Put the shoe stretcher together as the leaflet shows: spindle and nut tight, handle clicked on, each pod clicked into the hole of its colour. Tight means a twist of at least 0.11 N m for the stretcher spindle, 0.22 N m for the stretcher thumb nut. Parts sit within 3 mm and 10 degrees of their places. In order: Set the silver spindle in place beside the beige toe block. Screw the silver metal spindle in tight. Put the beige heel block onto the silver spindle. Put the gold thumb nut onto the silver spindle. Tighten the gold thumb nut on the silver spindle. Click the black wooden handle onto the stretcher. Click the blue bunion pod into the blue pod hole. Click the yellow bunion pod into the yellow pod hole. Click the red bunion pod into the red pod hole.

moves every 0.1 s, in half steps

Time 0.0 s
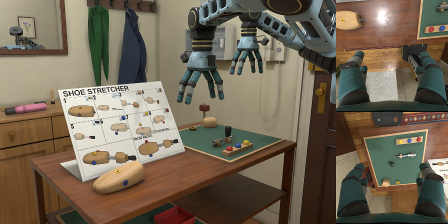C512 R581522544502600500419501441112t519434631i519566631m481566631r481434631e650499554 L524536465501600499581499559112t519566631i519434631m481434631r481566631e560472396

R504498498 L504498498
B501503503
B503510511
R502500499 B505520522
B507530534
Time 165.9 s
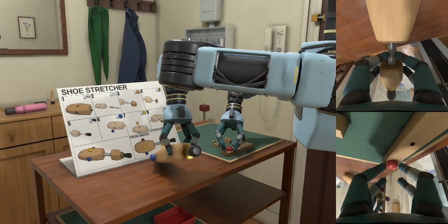C512 R557587505476575438594502465025t518480631i519521631m481521631r481479631e636520547 L508574452506593465595506532009t519513630i519487630m481468631r481531631e505512396

Rt500506500i500495500m500495500r500505500
Rt500501500i500499500m500495500r500505500
Rm500495500r500505500
Rt500500499i500500499m500495500r500505500
Rm500495500r500505500
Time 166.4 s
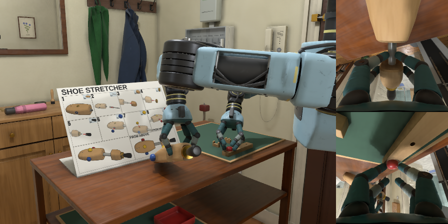C512 R557587505476575438594502465022t518482632i519520632m481514631r481487631e636520547 L508574452506593465595506532009t519513630i519487630m481468631r481531631e505512396

Rm500495500r500505500
Rm500495500r500505500
Rm500495500r500505500
Rm500495500r500505500
Rt500505498i500493498m500495497r500506497
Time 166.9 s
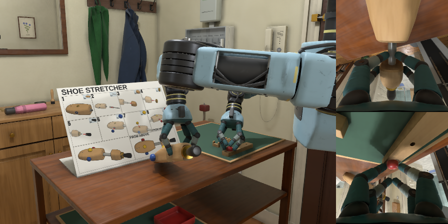C512 R557587505476575438594502465022t518482631i519521631m481507631r481493632e636520547 L508574452506593465595506532009t519513630i519487630m481468631r481531631e505512396

Rt500508497i500488496m500490494r500510494
Rt500507498i500491498m500493496r500507496
Ri500491497m500493496r500507496 Lt500484493i500525487m500533488
Rm500492497
Ri500490496r500508496
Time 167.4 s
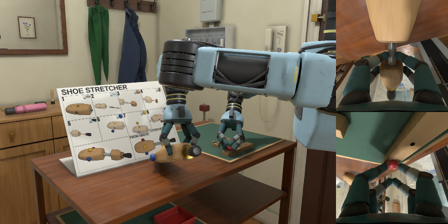C512 R557587505476575438594502465019t518484631i519519631m481506630r481494630e636520547 L508574452506593465595506532009t519513630i519487630m481468631r481531631e505512396

Rt500506498i500489497m500492496
Rm500491496r500509496
Rt500507498i500489497
hold
Ri500488496m500490495r500510495
Rt500508497
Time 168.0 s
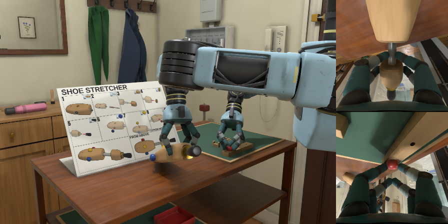C512 R557587505476575438594502465018t518484631i519519631m481506630r481494630e636520547 L508574452506593465595506532009t519513630i519487630m481468631r481531631e505512396

R497504500i500487495r500511495
Rm500489495
Ri500486495
Rr500512494
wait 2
R492484497
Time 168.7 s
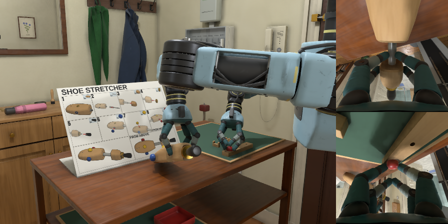C512 R557587505476575438594502465018t518485631i519519631m481506630r481494630e636520547 L508574452506593465595506532009t519513630i519487630m481468631r481531631e505512396

R484466490501498502500
R452462473502494509500
R422472456509486519500
R415486452520466544500i500496498r500511495
R425492459534448569500t500503499i500497499m500487494r500513494
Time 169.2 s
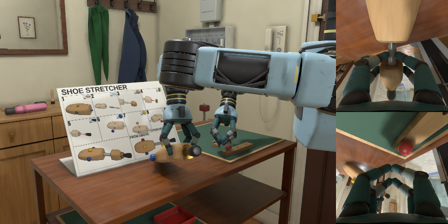C512 R548581499473575440595512473000t518492628i519507627m481506630r481494630e629520549 L508574452506593465595506532009t519513630i519487630m481468631r481531631e505512396

R514506509495508491500t500498503i500504505m500498501r500502501 L496500501500500500500
R537508521485526468500t500498503
Rt500499503i500503504
Rt500503501i500498501
Rt500504500i500495500
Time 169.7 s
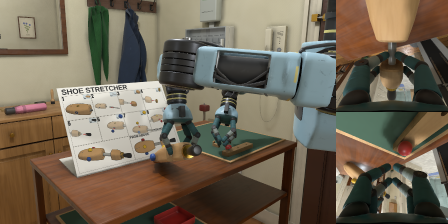C512 R550582501474575439595508469002t518491631i519510631m481507632r481493632e631520548 L508574452505594466595507532009t519513630i519487630m481468631r481531631e505512395

R500502503499500496500t500493500i500506500m500509499r500490499
R516496515498502494500t500479500i500520500m500521499r500479499
R532492528495506491500
R539490532495508491500
R535492528495506491500
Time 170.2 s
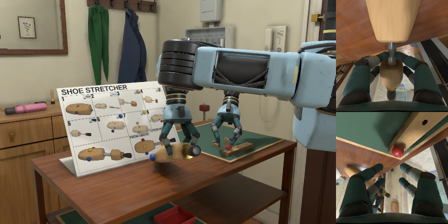C512 R554580504475575439594504467036t518473631i519526631m481525631r481475631e636519547 L508574452505594466595506532009t519513630i519487630m481468631r481531631e505512395

R521496518496504493500
hold
Rr500499500
hold
hold
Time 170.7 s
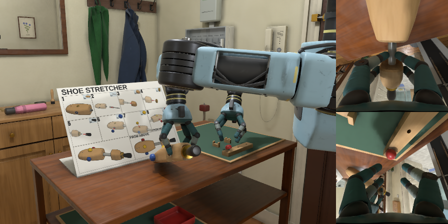C512 R557580506476575438594500465040t518472631i519528631m481528631r481472631e639518546 L507574452505594466595506532009t519513630i519487630m481468631r481531631e505512395

R491506505492512491500t500502500i500498500m500498500r500503500
R487510509483526480500t500506499i500491498m500491498r500509498
R482514513471542467500t500503499i500495499m500495499r500505499
R481516514463550461500t501500500i500500501m500501500r500499500
R481516514466546461500t500498501i500503501
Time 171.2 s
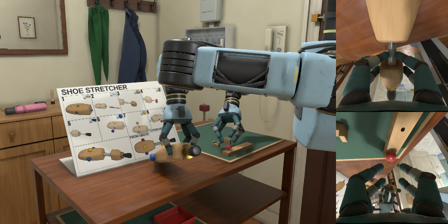C512 R555581508474568431582478447033t519475631i519524631m481524630r481476631e637519546 L508574452505594466595506532009t519513630i519487630m481468631r481531631e505512395

R483514514472536468500m500503501
R488510508483522480500
hold
hold
hold
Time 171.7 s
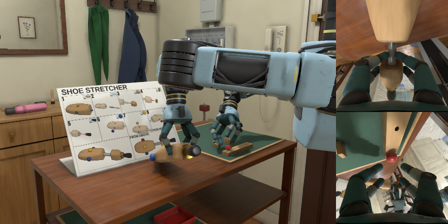C512 R554582509473564428571463440036t518474632i519526631m481526631r481474631e635520547 L508574452505594466595506532009t519513630i519487630m481468631r481531631e505512395

R500512500500502500500t500502500i500499500m500499500r500501500
R503522497 Li500524488r500467487
R505528496500502500500
R505528493m500499500r500501500
R500520494
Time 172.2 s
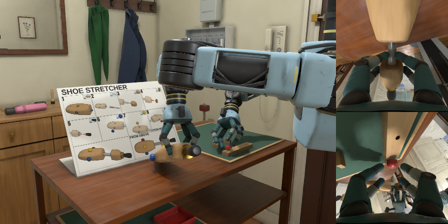C512 R555585508472564428571463439033t518476631i519525631m481525631r481475631e635520547 L508574452505594466595506532009t519513630i519487630m481468631r481531631e505512395

hold
hold
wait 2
Rt500506500i500495500m500495500r500505500
hold
Rt500506500i500495500m500495500
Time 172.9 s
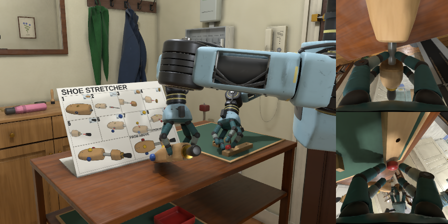C512 R555587508472564428571463439024t518481631i519521631m481521631r481479631e635520547 L508574452505594466595506532009t519513630i519487630m481468631r481531631e505512395

Rt500506500i500495500m500495500r500505500
Rt500506500i500495500m500495500r500504500
Rt500501499i500499500m500495500r500505500
Rt500500499m500495500r500505500
Rm500495500
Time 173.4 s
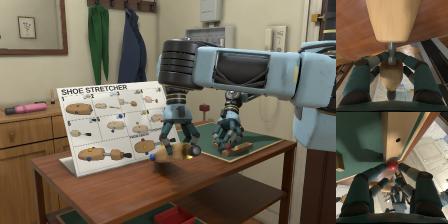C512 R555587508472564428571463439022t518483631i519521632m481514631r481485631e635520547 L508574452505594466595506532009t519513630i519487630m481468631r481531631e505512395

Ri500499499m500495500r500504500
Rm500495500r500505500
Rm500495500
Rm500495500r500505500
Rm500495500r500505500
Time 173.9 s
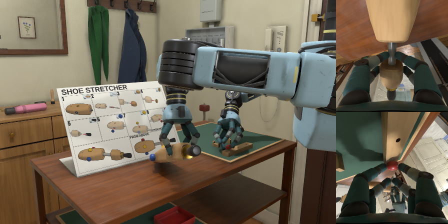C512 R555587508472564428571463439022t518482631i519521631m481507631r481491631e635520547 L508574452505594466595506532009t519513630i519487630m481468631r481531631e505512395

hold
Rt500503499i500496499m500497499r500502499
Rt500507498i500489497m500490495r500509496
Rt500512495i500482493m500483490r500516491
Rt500513495i500480492m500482489r500518490
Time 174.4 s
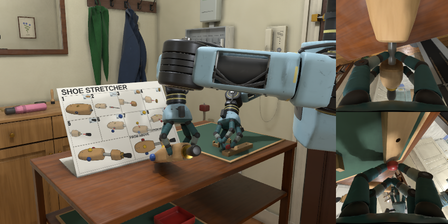C512 R555587508472564428571463439018t518484631i519519631m481505630r481494630e635520547 L508574452505594466595506532009t519513630i519487630m481468631r481531631e505512395

Rt500513495i500480492m500482490
hold
Rt500508497i500486495m500488494r500512494
Rt500505499i500491498m500493497r500507497
hold
Ri500491497
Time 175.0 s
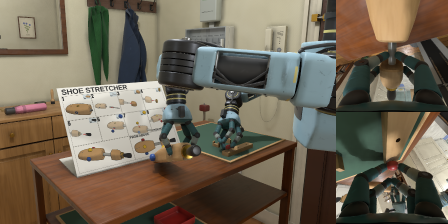C512 R555587508472564428571463439019t518484631i519519631m481505631r481493631e635520547 L508574452505594466595506532009t519513630i519487630m481468631r481531631e505512395

Rt500506498
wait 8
Lt500485494i500523489m500534487
hold
hold
R496498501
R494494502
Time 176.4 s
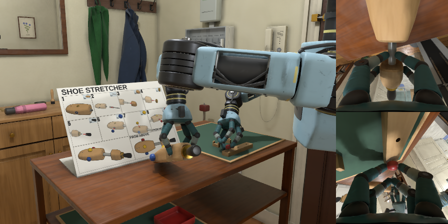C512 R555586508472564428571463439019t518484631i519519631m481505631r481493631e635520547 L508574452505594466595506532009t519513630i519487630m481468631r481531631e505512395

R495488504
R495484504
R495478504
R494474502
R496480501
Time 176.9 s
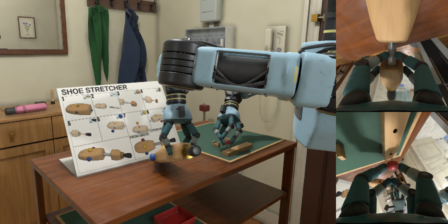C512 R554582509472564429570463439019t518484631i519519631m481505631r481493631e636519547 L508574452505594466595506532009t519513630i519487630m481468631r481531631e505512395

hold
hold
hold
hold
R480502486
R464502473501498504500
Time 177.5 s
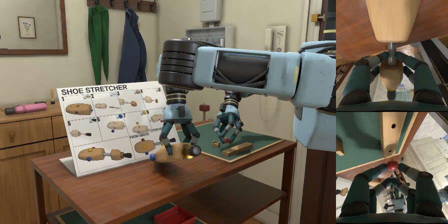C512 R553581508472564428571463439019t518484631i519519631m481505631r481493631e636519547 L508574452505594466595506532009t519513630i519487630m481468631r481531631e505512395

R452502463514484528500
R447504461528468553500
R452504463544452575500t500507497i500488496m500490495r500510495
R457502466552442587500t500508497i500486495m500488494r500512494
R462500469560436591500t500509497i500484495m500486493r500513494
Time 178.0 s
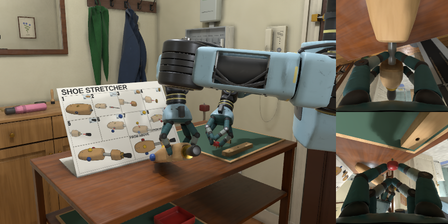C512 R544581501463567435590510459018t518484631i519519631m481505631r481493630e630521548 L507574452505594466595506532009t519513630i519487630m481468631r481531631e505512395

R465500472563434591500t500511496i500483493m500485491r500515492
R466500474568432587500t500512495i500481492m500483490r500517491
R468500475569432583500i500480492m500482490
R468500475572430580500
R468502475575430577500
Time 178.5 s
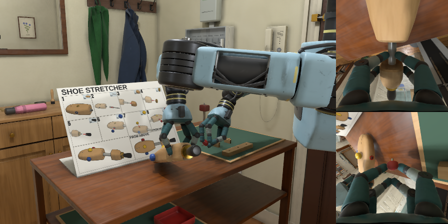C512 R537581496451570448571567522018t518485630i519518631m481504630r481494630e629521549 L508574452505594466595506532009t519513630i519487630m481468631r481531631e505512395

R469504474577430573500
R471506472580430568500
R469506471583430565500e486500505
R468508472586430563500e477498504
R466514474588430558500
